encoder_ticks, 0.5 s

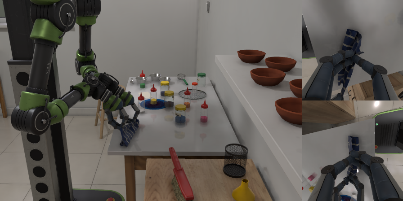R joints -69 -33 132 -53 -78 -106, 271 -62 84, 28 2 -96, -96 4 -28, 0, tips 0 -2 143, 12 3 145, -12 4 145. L joints -61 -29 125 -50 -69 -115, 308 50 60, 28 2 -96, 96 -4 28, 0, tips 0 6 142, 12 -6 144, -12 -6 144. Torso joints 618. Base. Camera 507 -1347 728, -7 93 -37, 100 7 -1
1261,1667,3547,1444,1156,840,0,0,-2,143,12,3,145,-12,4,145,1356,1721,3473,1475,1259,735,0,0,6,142,12,-6,144,-12,-6,144,618,0,0,2048

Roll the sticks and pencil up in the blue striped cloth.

1239,1663,3544,1432,1145,863,0,0,5,139,12,-3,142,-12,-3,142,1344,1718,3470,1462,1256,750,0,0,1,140,12,-3,143,-12,-3,143,618,0,0,2048
